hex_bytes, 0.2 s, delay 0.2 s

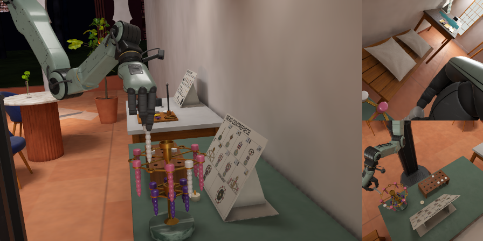R -101 218 896, 0 100 -2, 29 -1 -96, 9, tips 20 35 149, 21 72 151, 8 53 78, -13 50 69. Camera 594, -1 23 97, 100 5 0

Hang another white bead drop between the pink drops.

800800800800800800FFF800800800800800800800800800800800800
